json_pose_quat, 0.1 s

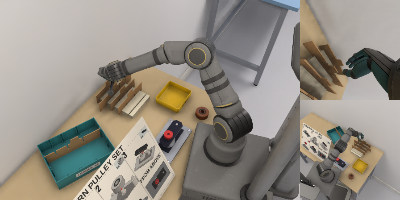R 572 -186 993, -14 -45 -88, 95 -31 1, 14, tips 13 26 104, 17 52 105, 3 52 105. Base. Camera 170 670 1981, 16 -62 -77, -96 -27 1
{"arm": {"position": [0.572, -0.186, 0.993], "rotation": [0.144, 0.785, 0.570, -0.194], "gripper": 0.014, "thumb": [0.013, 0.026, 0.104], "index": [0.017, 0.052, 0.105], "middle": [0.003, 0.052, 0.105]}, "base": [0.000, 0.000, 0.000]}

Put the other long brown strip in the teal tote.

{"arm": {"position": [0.569, -0.198, 0.966], "rotation": [0.149, 0.778, 0.577, -0.201]}}
